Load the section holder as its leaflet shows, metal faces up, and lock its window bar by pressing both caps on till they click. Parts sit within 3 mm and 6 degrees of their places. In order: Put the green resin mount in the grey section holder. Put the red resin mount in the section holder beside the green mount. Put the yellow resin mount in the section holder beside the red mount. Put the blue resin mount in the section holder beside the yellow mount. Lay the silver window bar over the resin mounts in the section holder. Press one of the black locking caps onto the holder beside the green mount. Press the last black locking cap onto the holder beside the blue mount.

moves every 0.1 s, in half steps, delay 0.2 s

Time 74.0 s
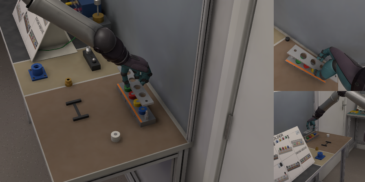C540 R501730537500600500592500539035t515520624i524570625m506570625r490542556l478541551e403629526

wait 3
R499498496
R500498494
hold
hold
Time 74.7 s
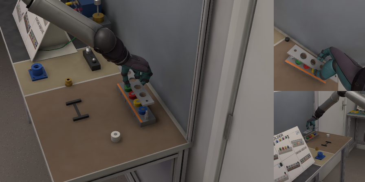C540 R501730538500600500592500539035t515520624i524570625m506570625r490542556l478541551e403629526

hold
hold
R498514499
R498532499499500502500
R496544499
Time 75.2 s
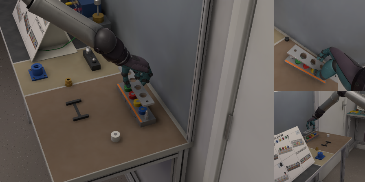C540 R502730537500600501592500539035t515520624i524570625m506570625r490542556l478541551e404629526

R498542499
R499534497
R499526496
hold
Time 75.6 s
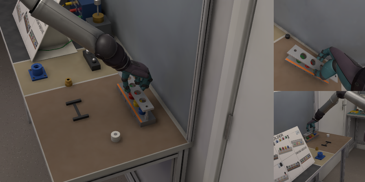C540 R502736537499600500592501539035t515520624i524570625m506570625r490542556l478541551e406632526

hold
hold
hold
hold
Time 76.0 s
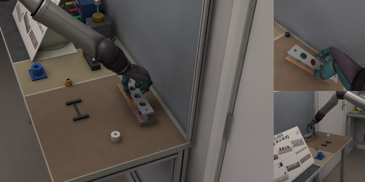C540 R502740537499600500592501539035t515520624i524570625m506570625r490542556l478541551e407634526

hold
R496498499
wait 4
R499506497
R501516498
R501524498
R501524498
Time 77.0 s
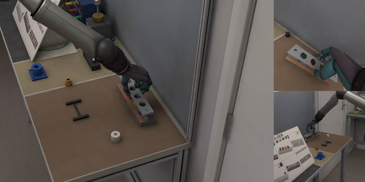C540 R502740537499600500592500539035t515520624i524570625m506570625r490542556l478541551e407634526

R499516497
hold
hold
hold
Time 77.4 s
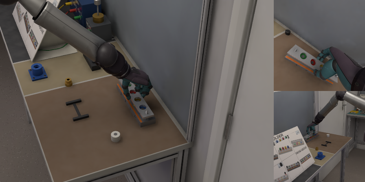C540 R502744537499600500592501539035t515520624i524570625m506570625r490542556l478541551e408637526

Rt501517497i498491498m500493498r500501500
R499500497t500506499i499497499m500497499
Rt500499500i500501500m500501500r500499500
Rt500497500i501503500m500503500r500499500
Rt500495500i501505500m500505500
Rt500489500i500513500m500513500r500499504l500500503
Rt500493500i499510500m500510500l500499503
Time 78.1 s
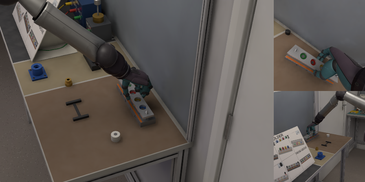C540 R502744537499600500592500539039t515518624i524572625m506572625r490542556l478541551e409637525

Rr500499507l501498506
Rl500499503
Rr500500504
Rt500501500r500500502l500500502
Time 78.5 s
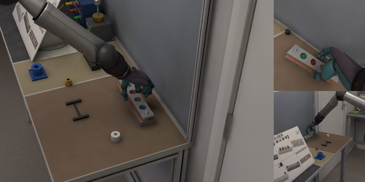C540 R502744537499600500592501539058t515510624i524583625m506583625r490541561l478540554e409637525

Rr500500502
hold
Rl500500502
hold
Rl501500501
hold
R499488497t500505500i500495500m500495500
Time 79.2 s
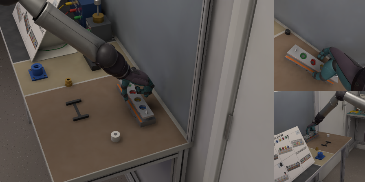C540 R502744537499600500592501539057t515511624i523583625m506583625r490540566l479540559e409637525

R499466497
R495444509t500505500i500495500m500495500
R487426531t500504500i500495500m500495500
R475432563502496501500t500504500i500495500m500495500
R463452593500494500500t500504500e451482548
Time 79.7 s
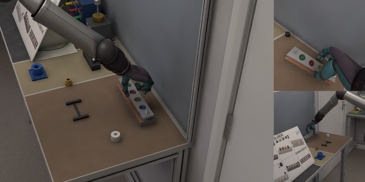C540 R502741537499600500592500539048t515515624i523578625m506579625r490540566l479540559e407635526

R453474615500492500500t500504500
R449488626500490500500t500501500
R448494630500490500500t500505499i500497499m500497499
R446498627500490500500t500499500i501500500m499500500
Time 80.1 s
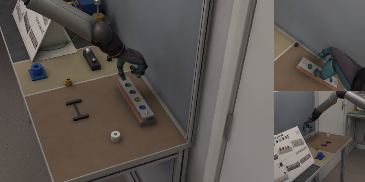C540 R496732553499600500591500542038t515520624i523573625m506574625r490540566l479540559e400631533

R445500627500488500500t500499500i500501500m500501500
R445498627501488498500e450524552
R445498627501488498500e452530551
R444496629501490498500e453534549
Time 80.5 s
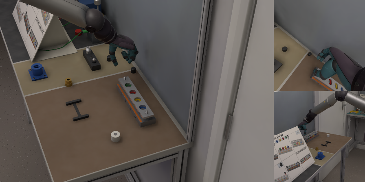C540 R489732571499600500589500546037t515521624i524573625m506573625r490540566l479540559e391634543

R445504627500490500500e455546550
R446514623502492501500
R455530603502494501500
R468546572
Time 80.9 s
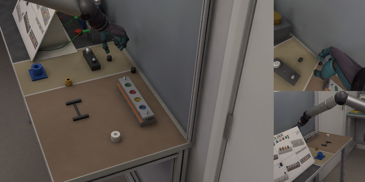C540 R480732594500600500585500552039t515520624i523574625m506574625r490540566l479540559e383639551

R482546538
R490532516
hold
hold
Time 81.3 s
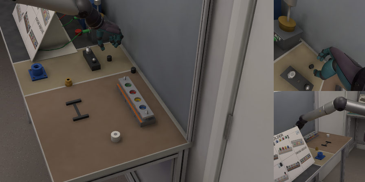C540 R475739606499600500584500554039t515520624i523574625m506574625r490540566l479540559e379648557

hold
hold
R501518496
R504536495
R505552493
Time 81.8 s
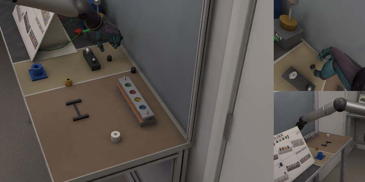C540 R474740607500600501584500554039t515520624i523574625m506574625r490540566l479540559e379649557

R504554495
R500546494
R499536496
R499522497
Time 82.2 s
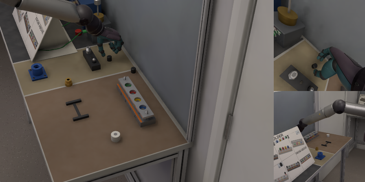C540 R475746606499600501584500554039t515520624i523574625m506574625r490540566l479540559e381654557

R499510497
hold
hold
Rt500505500i500496500m500495500
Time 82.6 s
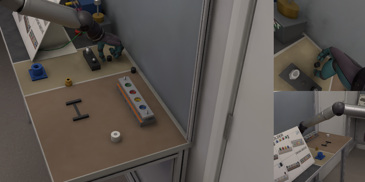C540 R475752606500600501584500554039t515520624i523574625m506574625r490540566l479540559e382657557

hold
Ri500496500
Rt500504500i500496500m500495500
Rt500503500i500496500
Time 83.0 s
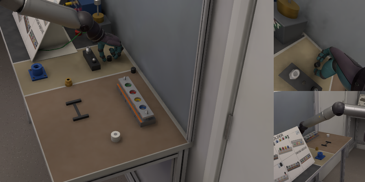C540 R475752606500600501584500554031t515524624i523570625m506570625r490540566l479540559e382657557

Rt500504500i500496500m500495500
Rt500504500i500496500m500495500
Rt500504500i500496500m500495500
Rt500504500i500496500m500495500
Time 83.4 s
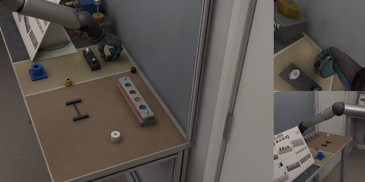C540 R475752606500600501584500554022t515528624i523566625m506565625r490540566l479540559e382657557

Rt500504500i500496500m500495500
Rt500504500i500496500m500495500
Rt500501500i501500500m500499500
Rt500507498i500498499m500498498r500500499l500500499
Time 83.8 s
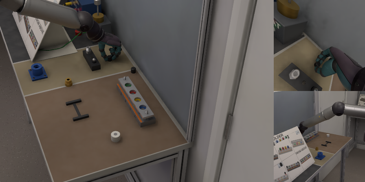C540 R475752606500600501584500554015t515531624i524562625m506560625r490540566l479540559e382657557

Rt501512496i499496498m500496497r500500497l500500497
R499496497t501515495i498494498m499494497
R499478497t501513496r500500497
R497458497i499493498m499493497r500500497l501500498
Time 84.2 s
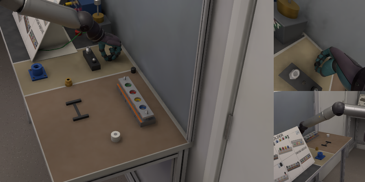C540 R475752606500600501584500554012t516533624i524561625m507559625r490540564l479540557e382657557

R497438497m500493497l501501498e491460497
R497430497t500510497i499494498m500494498r500500497l501501498
R497446497t500508498i499495499m500495499r500500497l500500498
Rl500500498
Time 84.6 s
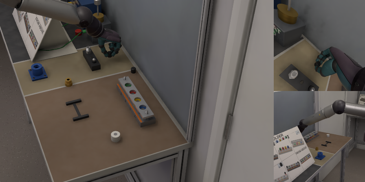C540 R475746606500600501584500554011t516534624i524561625m506558625r490540561l479540555e381654557

Rr500501497l500500498
Rl500501498
hold
hold
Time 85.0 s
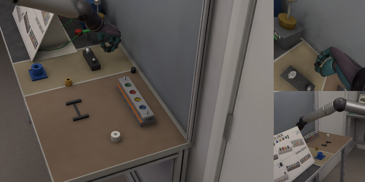C540 R475741606499600501584500554011t515533624i524561625m506558626r491541558l479540552e380649557

R499474497r499501499l500501499
R503452492
R513442464500502500500
R523448428500506500500
R536466392500510500500e523444466
